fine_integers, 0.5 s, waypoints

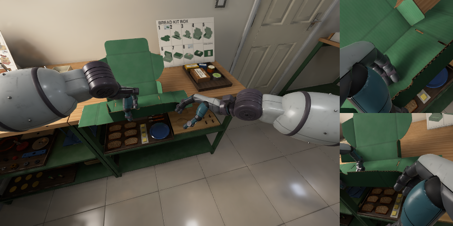R 588 -161 891, -3 74 -67, 100 4 0, 75, tips 21 11 153, 30 106 154, 6 106 155. L 689 60 875, -9 2 -100, -96 25 9, 56, tips 22 -19 153, 29 -93 154, 6 -97 154. Base. Camera 231 -18 1320, 67 -16 -73, -23 -97 0
58780,-16103,89146,-16866,-17586,-7487,7478,2133,1058,15339,3021,10551,15444,566,10601,15478,68896,5967,87541,18904,-24314,-1110,5632,2171,-1854,15296,2935,-9347,15354,612,-9705,15365,0,0,0

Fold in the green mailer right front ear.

59500,-15738,89287,-16854,-17578,-7443,7576,2143,1024,15340,3022,10571,15444,571,10600,15476,68902,6091,86446,18810,-24182,-1513,6065,2165,-1884,15296,3030,-9900,15457,618,-10054,15469,0,-13,-4
